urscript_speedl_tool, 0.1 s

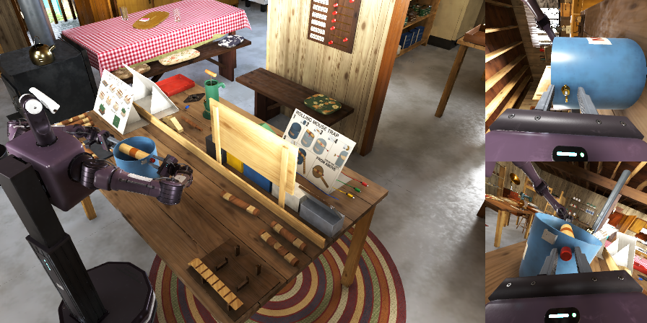R -473 1188 1486, -85 0 52, 46 -48 75, 33. L -683 1188 1616, 85 0 -52, 4 100 6, 45. Base. Camera 1339, -1 63 78, 100 1 0

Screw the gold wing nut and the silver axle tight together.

speedl(in_tool([0.000, 0.000, 0.000, 0.03, 0.03, -0.24]), a=5) # right
rq_move(255) # right
speedl(in_tool([-0.002, -0.004, -0.001, 0.02, 0.00, -0.21]), a=5) # left
rq_move(243) # left
set_base([0.000, 0.000, 0.00])
